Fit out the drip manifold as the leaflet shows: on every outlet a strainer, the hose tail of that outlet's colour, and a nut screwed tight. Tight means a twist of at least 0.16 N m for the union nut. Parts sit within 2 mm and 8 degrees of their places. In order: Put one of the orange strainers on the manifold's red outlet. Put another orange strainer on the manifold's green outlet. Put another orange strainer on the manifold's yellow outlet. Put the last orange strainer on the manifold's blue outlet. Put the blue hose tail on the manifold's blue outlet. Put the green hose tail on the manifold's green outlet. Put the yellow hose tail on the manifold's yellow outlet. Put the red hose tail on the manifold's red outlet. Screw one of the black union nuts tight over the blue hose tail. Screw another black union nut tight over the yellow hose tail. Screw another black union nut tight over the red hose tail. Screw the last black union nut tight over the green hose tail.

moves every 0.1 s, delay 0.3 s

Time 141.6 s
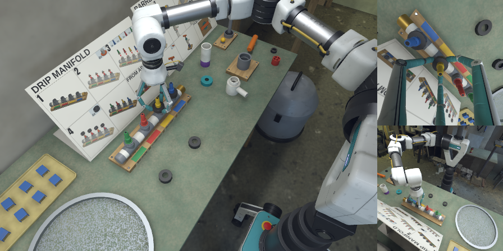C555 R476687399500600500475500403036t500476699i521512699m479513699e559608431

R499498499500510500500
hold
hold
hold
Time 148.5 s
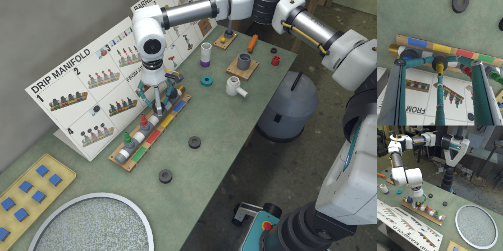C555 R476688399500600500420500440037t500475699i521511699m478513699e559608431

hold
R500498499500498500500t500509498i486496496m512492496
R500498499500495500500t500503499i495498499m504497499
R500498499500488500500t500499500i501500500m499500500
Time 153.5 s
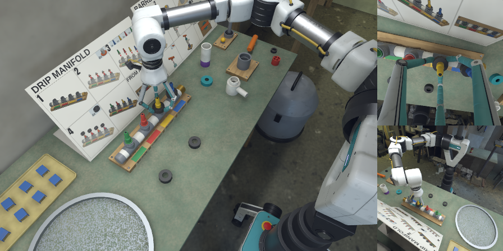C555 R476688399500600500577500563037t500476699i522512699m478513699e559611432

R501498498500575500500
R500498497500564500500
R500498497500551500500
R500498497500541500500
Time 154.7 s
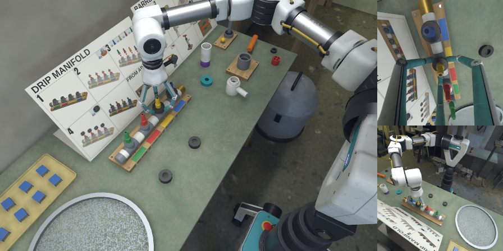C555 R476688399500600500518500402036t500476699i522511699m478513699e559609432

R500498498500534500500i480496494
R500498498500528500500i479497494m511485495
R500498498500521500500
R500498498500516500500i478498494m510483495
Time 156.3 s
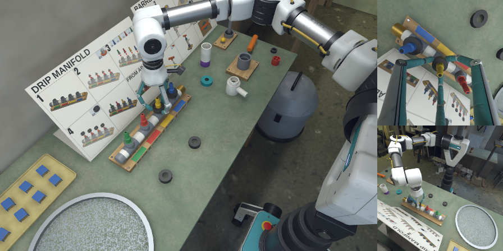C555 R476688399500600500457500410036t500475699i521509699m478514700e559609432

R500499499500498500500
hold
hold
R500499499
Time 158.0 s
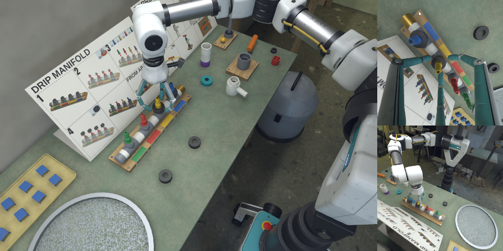C555 R478683398500600500492500400054t500466699i529515699m471518700e560608432

R549496458500433499500e515497509
R549502458500434499500e513500508
R546511460500434499500
R536524469500434499500
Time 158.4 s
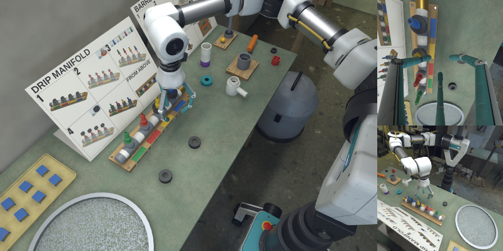C555 R491679386499600501563501422055t500466699i529517699m471518700e564606435

R524534479500436499500
R513537489500444499500
R505533495500456499500
R502524497500473499500
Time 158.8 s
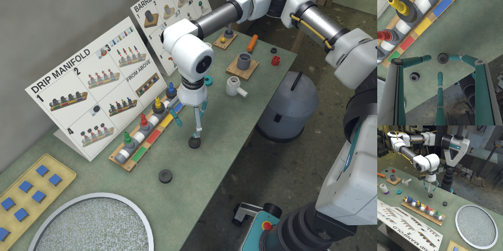C555 R505684375499600501599501488055t500466699i529517699m471518700e568607437

R501515498500487500500
R500507498500495500500
R500503499
R500500499
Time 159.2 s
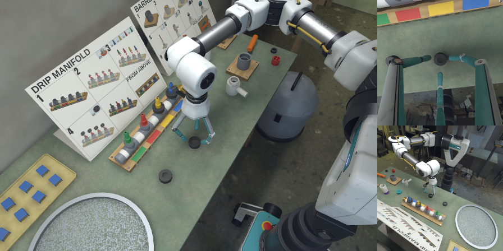C555 R507694373500600500594500535055t500466699i529517699m471518700e567614437

hold
hold
R501505499
R501512498
R501516498
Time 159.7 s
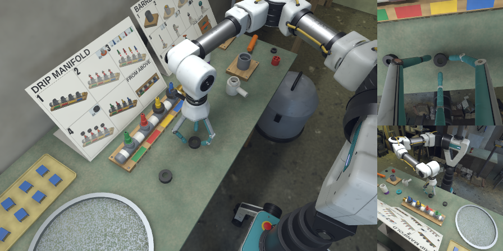C555 R507696373500600500593500537055t500466699i529517699m471518700e567615437

R501516498
R501513499
R501509499
R500505499
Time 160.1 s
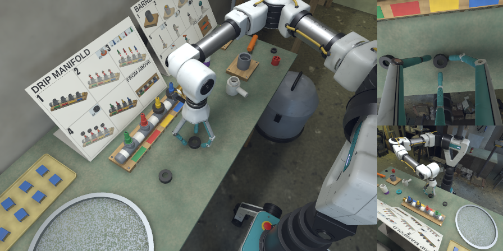C555 R507700373500600500593500537055t500466699i529517699m471518700e567617437

R500502499
hold
hold
hold
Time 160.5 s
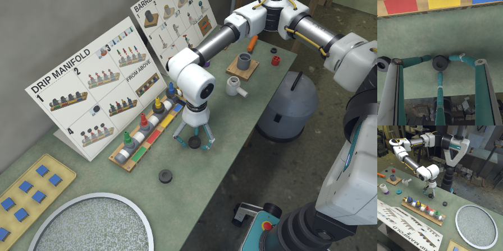C555 R508703373500600500593500537055t500466699i529517699m471518700e567619437

R500499499500499500500t500505500i496497500m505497500
R500499499500497500500
R500499499500496500500t500505500m505497500
R500499499500496500500t500505500i496498500m505497500
R500499498500496500500t500505500m505497500
R500498498500494500500t500505500i496498500m505497500
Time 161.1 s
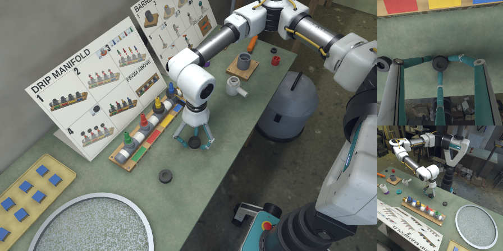C555 R508703373500600500593500538050t500469699i527516699m473516700e567619437

R500493499500483500500t500503499i497498499m504497498e501493501
R499486499501470500500t500507498i490494497m511493496
R492476501501454500500t500513496i483490495m517490494
R483468502500443500500t500514496i482490495m518490494
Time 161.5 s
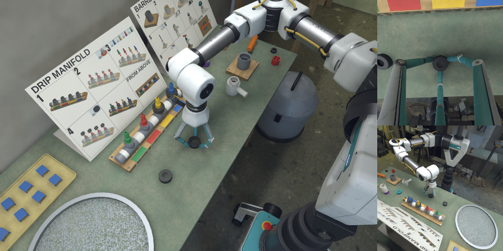C555 R507703373500600500590500543040t500474700i524514699m478513700e567619437

R471461505500435500500
R463457507500432500500
R456455508500431500500
R452456509501431500500t500512497
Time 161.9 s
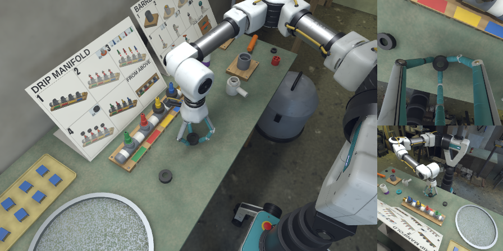C555 R506698373500600501569500572038t500476699i523513699m479513699e566614437

R450458509501431500500
R449460509501430500500e475483478
R450463509500430500500e474484476
R452469509500432500500
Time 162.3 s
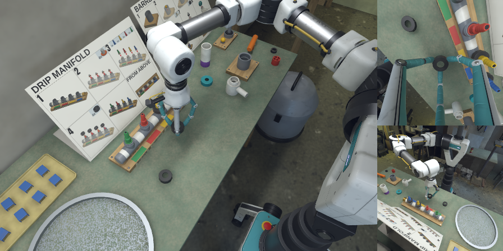C555 R493684376500600500498500600037t500476699i522514699m479513699e560609432

R458479508500439500500
R466490507501450501500
R479500504501468501500
R490505501501483501500
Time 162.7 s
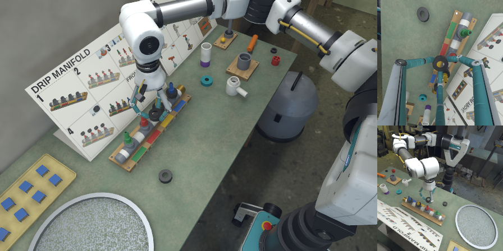C555 R474670380500600500421500561037t500476699i522513699m479513699e551603424

R497505499t500510497i486491495m516492495
Rt500508498i489492496m513494496
hold
hold
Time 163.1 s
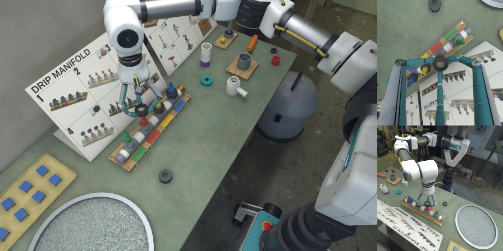C555 R465669382500600500402500520037t500476699i522513699m479513699e546603419

R501506499i488493496
R501513499t500509498i486493496m514492496
R501521499t500511497i484492495m515490495
R500525499t500512497i482490495m517489495
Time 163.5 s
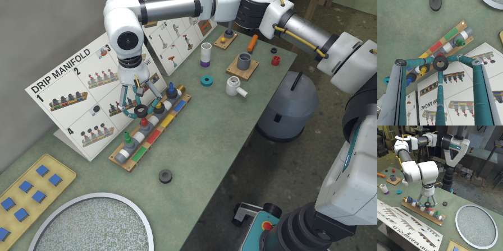C555 R465670382500600500402500518038t500476699i523513699m479513699e546604419

R500526499t500508498i488493496m512493496
R500525499
R501521499i489493497
R501517499t500509498i488493497m514493496
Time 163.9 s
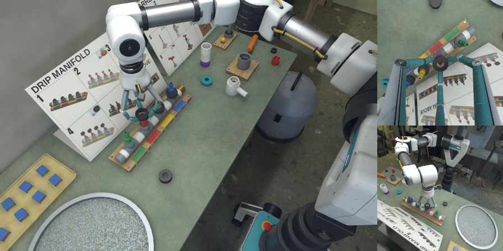C555 R465676382500600501402500519037t500476699i522513699m479513699e546607420

R501513498t500510498i486492496m516492496
R500508498t500512497i484491495m517491495
R501504498t500508498i488493496m512493496
hold
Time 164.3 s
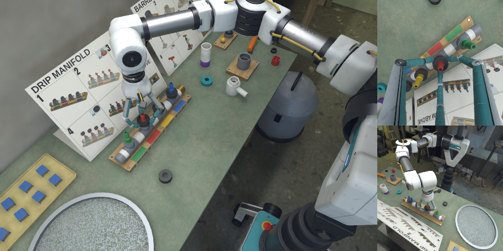C555 R465684382500600500402500519038t500476699i523513699m479513699e546611420

R500500499
hold
Rt500509498i487493497m513493496
Rt500511497i485492496m515492495
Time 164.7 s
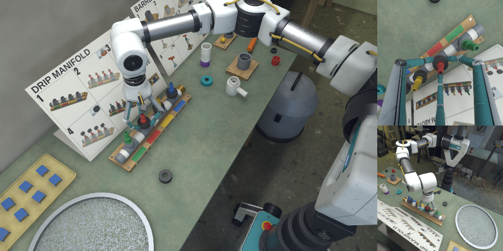C555 R465686382500600500402500519038t500475699i523513699m479513699e546612420

R500500499500507500500t500513497i483491495m518491495
R500500499500519500500
R500500498500536500500
R500500498500553500500i482491495m517490495
R500500498500566500500
R500500499500573500500
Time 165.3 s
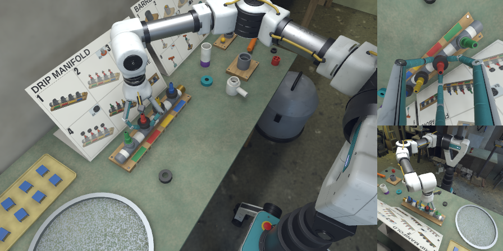C555 R465686382500600500405500530037t500475699i523513699m480513699e546612420

R500500499500575501500
R500500499500575501500
R500500499500575501500e500498500
R500500499500575500500
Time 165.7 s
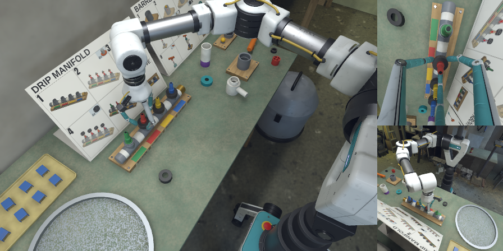C555 R465686382500600500450500586037t500475699i523513699m479513699e546612420

R500500499500575500500
R500500499500575500500
R500500500500575501500
R500500500500575501500
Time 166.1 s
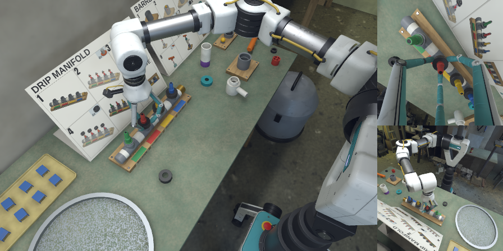C555 R465686382500600500533500594037t500475699i523513699m479513699e546611420

R500500500500575500500
R500500500500575500500
R500500499500575500500i483492495
R501500499500575500500
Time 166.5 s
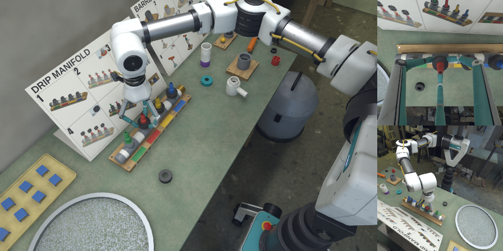C555 R465686382500600500589500546037t500475699i522513699m479513699e546611420

R501500499500575500500e499497499
R501500499500575500500
R501500499500575500500
R501500499500575500500
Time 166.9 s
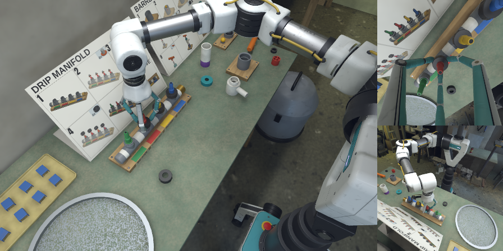C555 R465686382500600500588500452037t500475699i522513699m479513699e546611420

R501500499500574500500
R501500499500574500500
R501500499500575500500
R501500498500575500500
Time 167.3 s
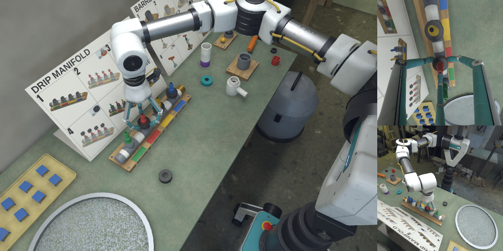C555 R465686382499600500530500405037t500476699i522513699m479513699e546610420

R501500498500562500500
R501500498500539500500
hold
hold
